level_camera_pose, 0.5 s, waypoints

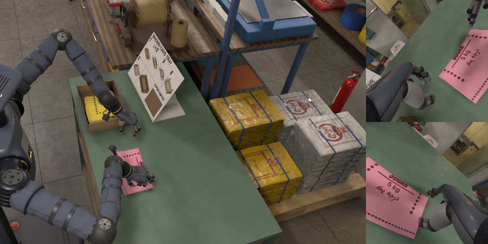R -47 1377 948, 0 100 2, 93 0 36, 67, tips 15 21 124, 22 102 126, 5 104 125, -10 41 66, -21 39 60. L -113 1353 1211, 0 100 -4, -100 0 7, 34, tips 15 -23 124, 23 -71 125, 6 -71 125, -10 -40 66, -21 -39 59. Base. Camera 2270, 8 72 69, 99 -11 0
R488844487500600502593500536067t500500500i500500500m500500500r500500500l500500500 L472838553500600496400500507034t500500500i500500500m500500500r500500500l500500500 B500500500

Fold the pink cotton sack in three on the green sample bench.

R496841489497600505586500552050t500495500i501478500m501476500 L478839545501600494400500493046t500506500i500494500m500494500r499500500
